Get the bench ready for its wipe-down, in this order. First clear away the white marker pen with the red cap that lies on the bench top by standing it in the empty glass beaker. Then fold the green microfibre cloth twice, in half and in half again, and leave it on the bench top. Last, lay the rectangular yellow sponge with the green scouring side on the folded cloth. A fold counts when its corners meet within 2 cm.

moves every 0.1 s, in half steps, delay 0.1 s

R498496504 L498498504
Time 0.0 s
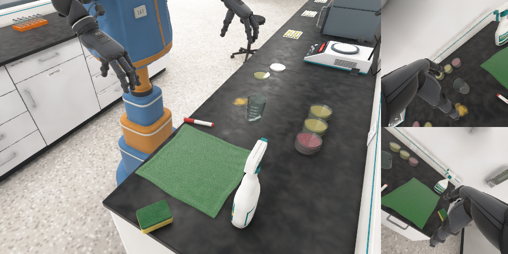C540 R449585409500600500585500447096t517487622i529606624m506607625r482607621e386480451 L543585484500600500415500553096t517513622i529394623m506393625r482393621e539559571

R498498504 L498496504
R500502504
R500504502e504508498 Le500504498
R498508502e506512502 Le502506496
R498512504e506516502 Le502508496
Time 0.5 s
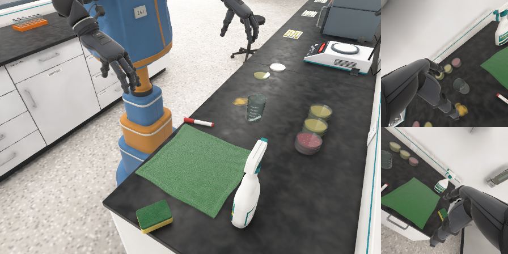C540 R449586409500600500585500447096t517487622i529606624m506607625r482607621e386481451 L543584484500600500415500553096t517513622i529394623m506393625r482393621e539559571

R500514504e504518500 Le502508494
R500518504e504522498 L500496504e502510494
R498522504e504526498 Le502512494
R498524504e504528498 Le502512492
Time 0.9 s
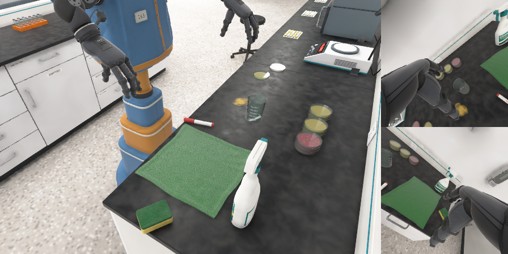C540 R449590409500600500585500447096t517487622i529606624m506607625r482607621e386485451 L543584484500600500415500553096t517513622i529394623m506393625r482393621e539561571

R500528504e506530498 Le502514492
R500530502e506534498 Le502514492
R500532504e506536498 Le502516490
R498534504e504538498 Le502516490
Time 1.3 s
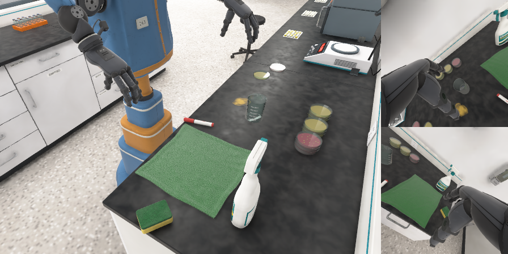C540 R449597409500600500585500447096t517487622i529606624m506607625r482607621e386492451 L544584484500600500415500553096t517513622i529394623m506393625r482393621e540564569

R498538504e504540496 Le502516490
R498540504e502542496 Le502516490
R498540502e502544496 Le501516488
R500540502e504544496 L498496504e501518488
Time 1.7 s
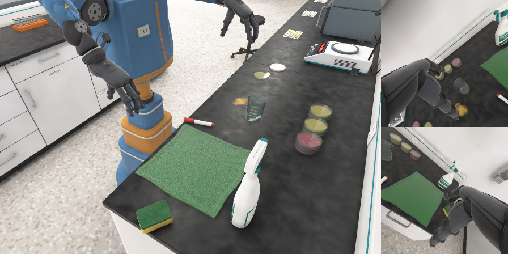C540 R449606409500600500585500447096t517487622i529606624m506607625r482607621e386501450 L544584484500600500415500553096t517513622i529394623m506393625r482393621e540568567

R500540504e504544494 Le501518488
R498542504e500546492 Le502516490
R498542502e498546492 Le501516488
R498542502e500546492 Le501516488
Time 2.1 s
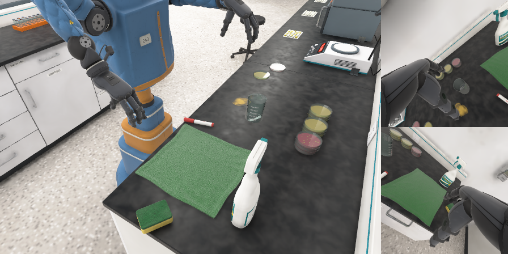C540 R449616409500600500585500447096t517487622i529606624m506607625r482607621e385511449 L544584484500600500415500553096t517513622i529394623m506393625r482393621e541572565

R500538504e504542496 Le501516488
R500538504e504542496 Le501516488
R498538504e504542496 Le499516488
R498536504e504540498 Le499514488
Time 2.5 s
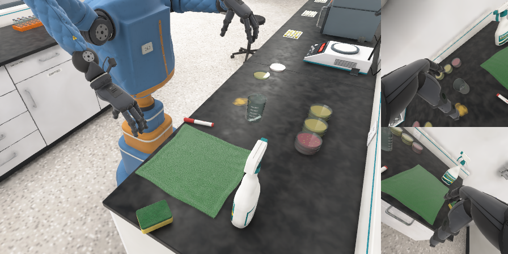C540 R449626409500600500585500447096t517487622i529606624m506607625r482607621e384520449 L543584484500600500415500553096t517513622i529394623m506393625r482393621e541575563

R500534502e506538500 Le499514488
R500532502e510536502 Le499516488
R500530504e512532505 Le499516488
R498528504e514530507 Le500514490
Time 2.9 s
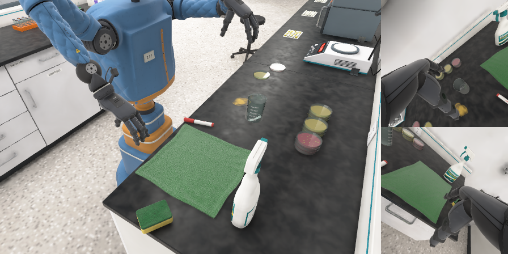C540 R449634409500600500585500447096t517487622i529606624m506607625r482607621e385529449 L543584484500600500415500553096t517513622i529394623m506393625r482393621e541579560

R498526504e510528504 Le500512490
R498522504e506526498 L498498502e500510492
R498518502e504522496 Le500506496
R498516502e504520496 L498500504e502506498
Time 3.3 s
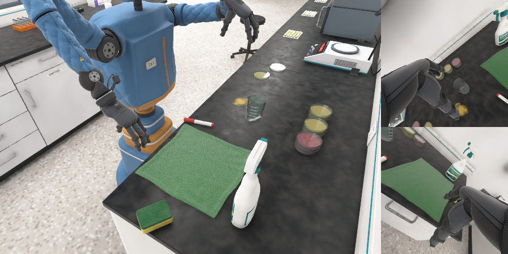C540 R449640409500600500585500447096t517487622i529606624m506607625r482607621e386535450 L543584484500600500415500553096t517513622i529394623m506393625r482393621e541581558

R500514504e504516496
R500510504e504514496
R498504502e504508496
Re504506496
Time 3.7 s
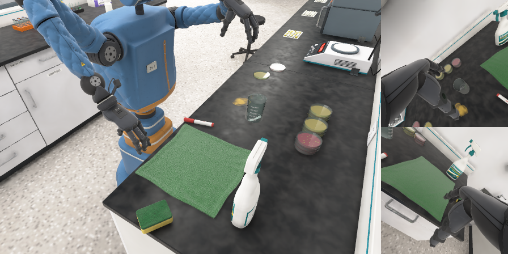C540 R449644409500600500585500447096t517487622i529606624m506607625r482607621e386538450 L543584484500600500415500553096t517513622i529394623m506393625r482393621e541582558

R498498504
hold
hold
R500498502
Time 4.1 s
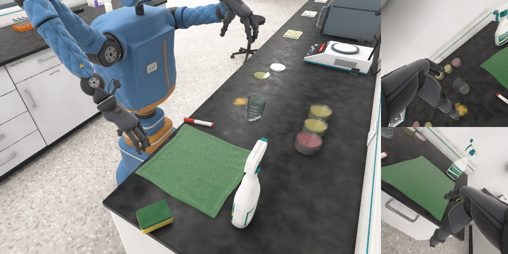C540 R449644409500600500585500447096t517487622i529606624m506607625r482607621e385539450 L543584484500600500415500553096t517513622i529394623m506393625r482393621e541582558

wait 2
R498496498498502498500
R498492490496504498500
R495486480494508496500
R495482472490512495500
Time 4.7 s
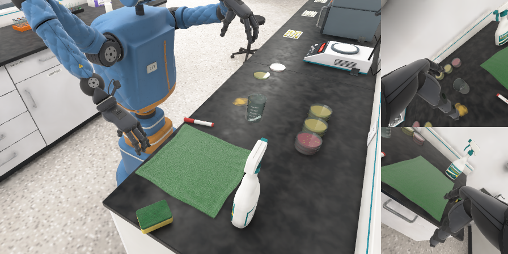C540 R449644408501600499584499445096t517487622i529606624m506607625r482607621e384540450 L543584484500600500415500553096t517513622i529394623m506393625r482393621e541582558

R490482466490514495500e451534490
R488482463490514495500e449540488
R490482462490516493500e445548487
R490482464492518492500e443558483
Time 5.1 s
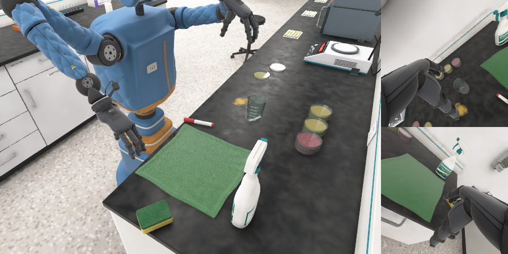C540 R447640400505600492578491438096t517487622i529606624m506607625r482607621e373546449 L543584484500600500415500553096t517513622i529394623m506393625r482393621e541582558

R490484466494518494500e445568479 L500498504
R493486470498516496500e451574476
R499490478500514498500e461580474
R505492486502512500500e470582469
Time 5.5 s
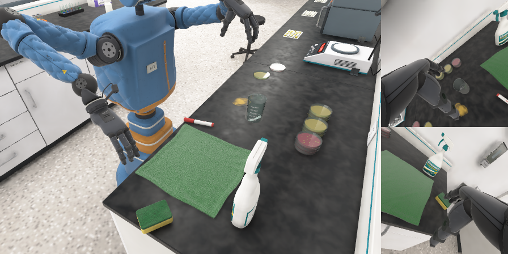C540 R445637391508599487568485428096t517487622i529606623m506607625r482607621e361560446 L543584484500600500415500553096t517513622i529394623m506393625r482393621e541582558

R512492493504508500500e480580469
R516490501506504502500e490576468
R520490507508500504500e502572466
R525488511508498504500e512566465
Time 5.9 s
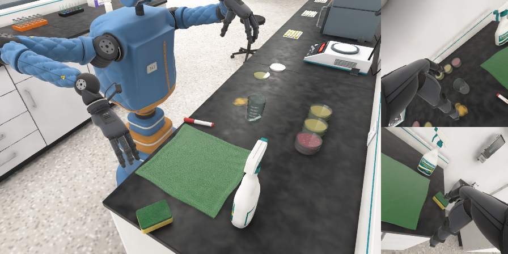C540 R448636389507599490563488424096t517487622i529606623m506607625r482607621e356577440 L543585484500600500415500553096t517513622i529394623m506393625r482393621e541582558

R525488515506496504500e518560467
R525486517506494504500e521548471
R523484517506492504500e521536475
R517486517504492504500e521530479
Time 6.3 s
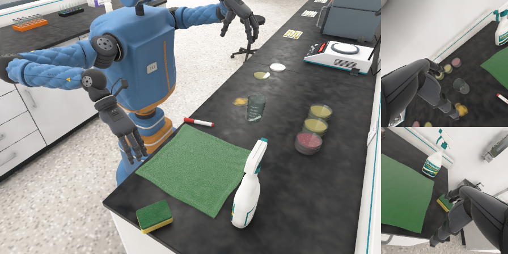C540 R453634392505600496566494425096t517487622i529606623m506607625r482607621e359589433 L544585484500600500415500553096t517513622i529394623m506393625r482393621e541582558

R513486513502494504500e521526481
R511488511502496504500e517516485
Re510506492
hold
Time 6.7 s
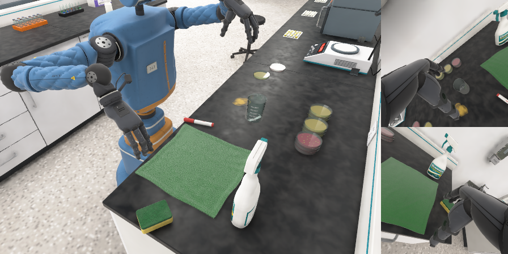C540 R456632394502600499569497428096t517487622i529606623m506607625r482607621e362594430 L543584484500600500415500553096t517513622i529394623m506393625r482393621e541582558

hold
hold
hold
hold
hold
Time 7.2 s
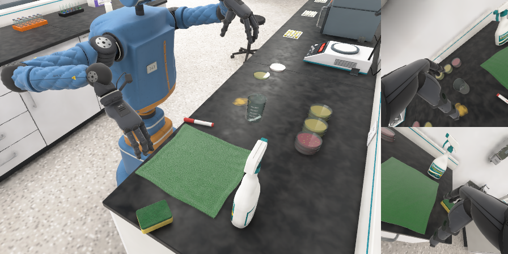C540 R457632394501600499570498428096t517487622i529606623m506607625r482607621e362594430 L544585484500600500415500553096t517513622i529394623m506393625r482393621e541582558

R498494506
hold
R500494504
hold
hold
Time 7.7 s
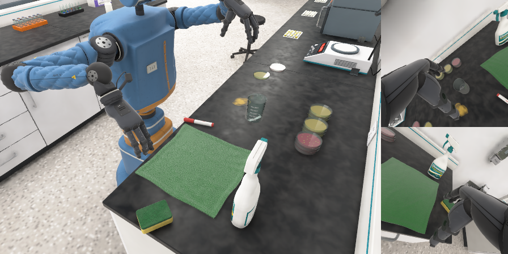C540 R457631395501600499570498428096t517487622i529606623m506607625r482607621e362594430 L543585484500600500415500553096t517513622i529394623m506393625r482393621e541582558

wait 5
Lm500508500r500502501
Lm500530495r502525501
Lm500553475r505554485
Li500501500m500551455r504559459
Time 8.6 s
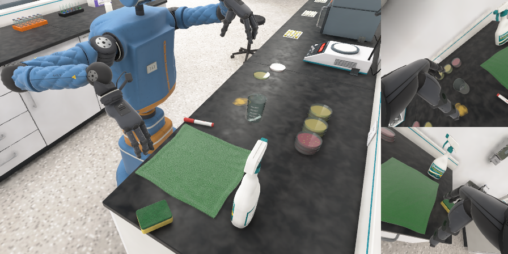C540 R457631395501600499570498428096t517487622i529606623m506607625r482607621e362594430 L543585484500600500415500553092t517513622i529394623m506414622r484409623e541582558

Lm500530458r502538447
hold
hold
Lr500500495
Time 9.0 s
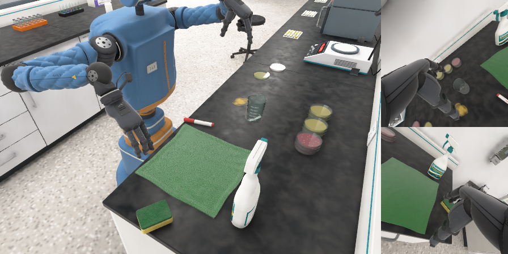C540 R457631395501600499570498428096t517487622i529606623m506607625r482607621e362594430 L543585484500600500415500553071t517513622i529395624m506456576r487460569e541582558

L498500502t500497501i499508501m500500499
L496510500498504502500t500492502i499514502r500500499e504502504
R498496504 L492524496498510506500t500488502i499515501e511508513
L490542491496518510500t500490501i499513500e517516519
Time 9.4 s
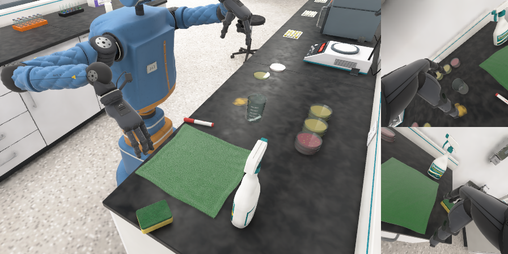C540 R457631395501600499570498428096t517487622i529606623m506607625r482607621e362594430 L543586483499600500417499555061t517508623i528406625m506456575r487460567e542582558

R498498504498498498500 L483558483497524512500t500489500i499511500e519524523
L481570479497528514500t500490500i499512500e519522525
R498496502500500500500 L477576477495530516500t500490500i500505500e519524527
L477580477495532518500t500490500i500505500e515542511
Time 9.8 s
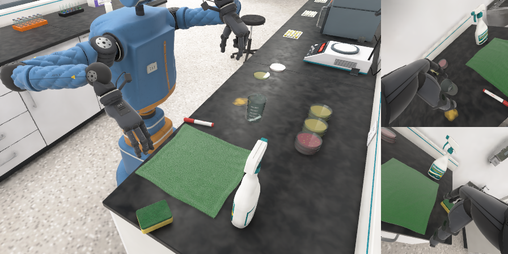C540 R456632395502600498570497429096t517487622i529606623m506607625r482607621e362593430 L539600479489599499429493570039t517494624i526421625m506456575r487460567e546586563

L479580477495532518500t500491500i500503500e510560502
L479580477495532518500t500502500i500501500
L477580477495532516500t500493499i499513498m500500498r500500499
L477580475495532516500t500500499i500501500m500501500r500500501
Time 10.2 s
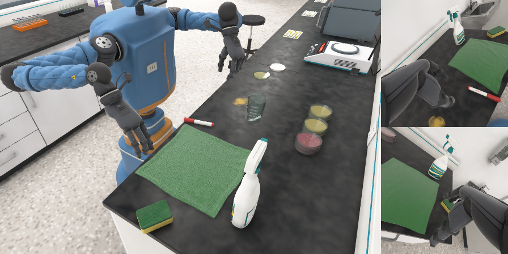C540 R457632395502600499570498429096t517487622i529606623m506607625r482607621e362593430 L534619473476597500450487585031t517488624i526424625m506456575r487460566e548598565

L479580475495530518500t500496499m500500501
L477580475495530518500t500499500m500500501r500500501
L477580475495532516500
L477578475495532516500
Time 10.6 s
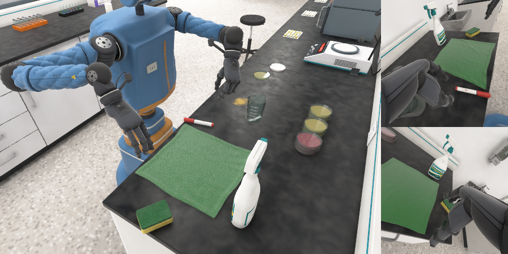C540 R457632395502600499570498429096t517487622i529606623m506607625r482607621e362593430 L528637467463593505473485595027t517484623i526425625m506456575r487460567e546612562

L477576475495530516500
L479572477497528514500
L481564481497524512500
L485544487496518510500e477512473
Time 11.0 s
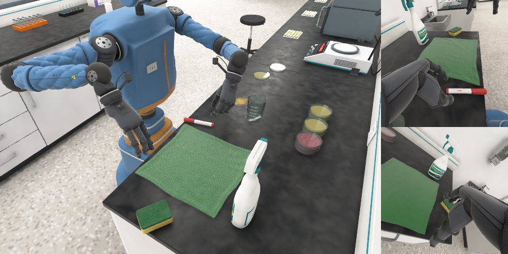C540 R457632395502600499570498429096t517487622i529606623m506607625r482607621e362593430 L523654461454588512498485599026t517483623i526425625m506456575r487460567e539623556

L492526494498510506500e487498483
L498510500498504502500
hold
hold
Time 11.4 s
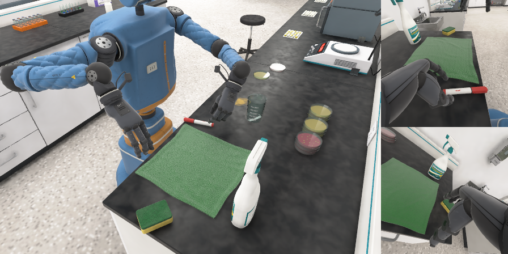C540 R457631395502600499570498429096t517487622i529606623m506607625r482607621e362593430 L522659459452586514505487599026t517483623i526425625m506456575r487460567e536624552

hold
hold
hold
L498494506
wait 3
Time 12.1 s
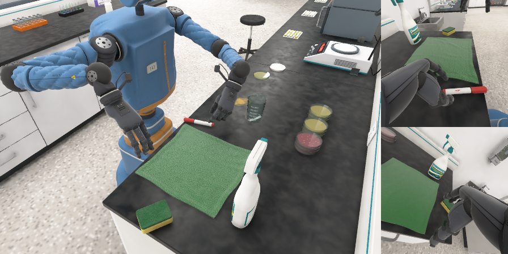C540 R457632395502600499570498429096t517487622i529606623m506607625r482607621e362594430 L522659460452586514505487599026t517483623i526425625m506456575r487460567e537624553

L496510504e500498498
L492526506500502500500e502500502
L492536506e498508500
L494538506
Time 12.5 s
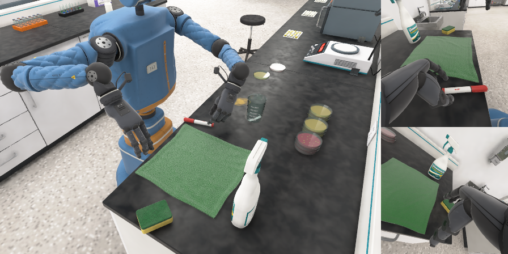C540 R457632395502600499570498429096t517487622i529606623m506607625r482607621e362594430 L521662460452586514506487599026t517483623i526425625m506456575r487460567e537624553

L494530504
L496518504
L498506504
hold
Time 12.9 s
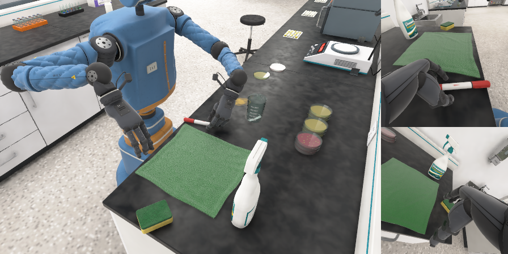C540 R457632395502600499570498429096t517487622i529606623m506607625r482607621e362594430 L520669460452586514506487599026t517483623i526425625m506456575r487460567e536627554

hold
Lt500495500i500505500
hold
Lt500495500
Lt500496500i500505500
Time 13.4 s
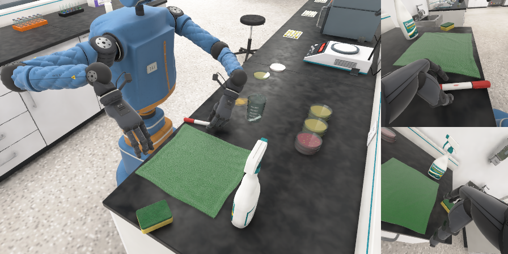C540 R457632395502600499570498429096t517487622i529606623m506607625r482607621e362594430 L520669460452586514506487599022t517480623i526428625m506456575r487460567e536628554

Lt500496500i500505500
Li500505500
Lt499496500i499506500
Lt499496500i499506500
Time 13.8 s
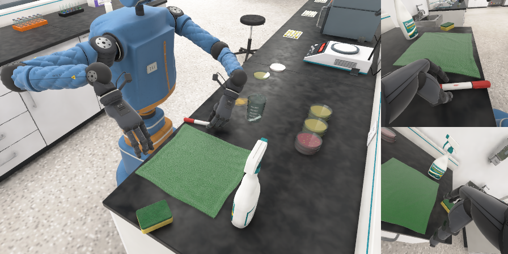C540 R457632395502600499570498429096t517487622i529606623m506607625r482607621e362594430 L520669460452586514506487599015t517475624i525432625m506456575r487460567e536628554

Lt500496500i500506500
Lt500496500i499506500
Lt500496500i499507499
Lt500496500i499507499
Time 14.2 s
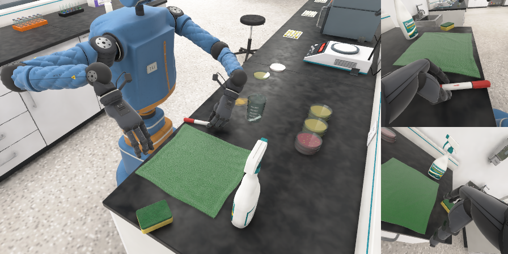C540 R457632395502600499570498429096t517487622i529606623m506607625r482607621e362594430 L520669460452586514506487599007t517471624i525438625m506456575r487460567e536628554

Lt500499500i500503499
Lt501495498i500506498m500500499r500500498
Lt501490497i499510496m500500497r500500497
Lt501488496i499512495r500500497
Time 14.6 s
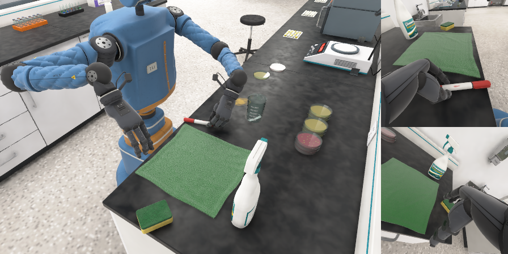C540 R457632395502600499570498429096t517487622i529606623m506607625r482607621e362594430 L520669460452586514506487599005t517470624i525441625m506456575r487460567e536628554

L500494504i499511496m500500497r500500497
L500480504i499511496m500500497r500500497
L500462504t502490498i499509497m500500497r500500497
L500446504t503494499i499506498m500500497r500500497
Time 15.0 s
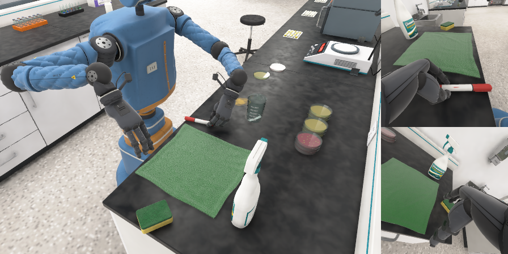C540 R457632395502600499570498429096t517487622i529606623m506607625r482607621e362594430 L520668460452586514506487599003t515468623i524442625m506456571r487460563e536627554

L498446502t503496500i499505499m500500497r500500497
L498458502t503495499m500500497r500499498
L498474504
L498488504
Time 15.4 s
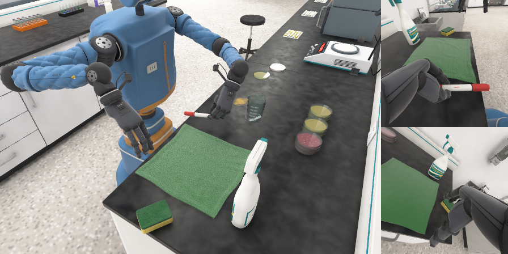C540 R457631395502600499570498429096t517487622i529606623m506607625r482607621e362594430 L520658460452587514506487599004t516469624i524442625m506456567r487459559e538623554

hold
hold
L506488504500500496500
L514478507500498490500
